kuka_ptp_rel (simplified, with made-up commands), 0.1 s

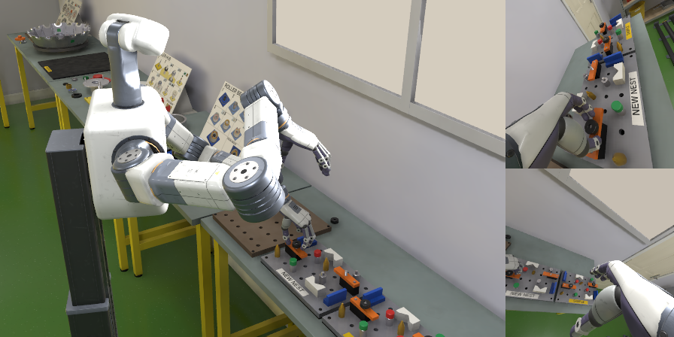R joints 108 50 -81 128 -103 93 -103, 460 -150 454, 0 0 -100, 100 0 0, 96, tips 15 -12 123, 21 106 124, 4 106 125, -13 107 122, -28 104 102. L joints 30 37 -55 100 35 -54 17, 519 109 61, 0 -1 -100, -82 58 -1, 37, tips 15 -21 124, 24 -72 125, 6 -72 125, -10 -40 66, -22 -39 59. Torso joints 888. Base. Camera 133 -1459 1126, 14 88 -44, 99 -16 -1

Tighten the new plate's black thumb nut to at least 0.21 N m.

L: PTP_REL {A1 -2.27, A2 -3.91, A3 1.83, A4 0.57, A5 -9.07, A6 -7.19, A7 10.05}
